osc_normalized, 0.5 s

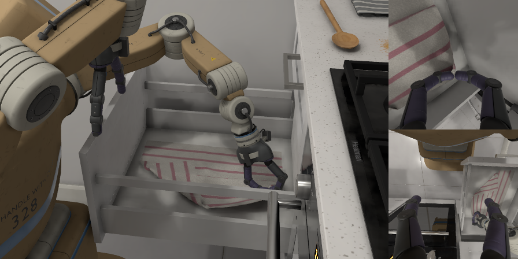R 285 54 834, -3 0 -100, 0 100 0, 126, tips 0 -74 146, 0 74 147. L 600 242 500, 41 -19 -89, 82 -35 45, 0, tips 0 11 130, 0 -6 131. Camera 543 -623 1245, -13 83 -55, 99 15 0

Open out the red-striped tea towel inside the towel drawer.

[0.000, 0.000, 0.000, 0.000, 0.000, 0.000, -1.00, 0.000, 0.000, 0.000, 0.000, 0.000, 0.000, 0.020, -0.027, -0.037, -0.047, -0.006, 0.058, 1.00, 0.000, 0.028, 0.006, 0.000, -0.048, 0.017]
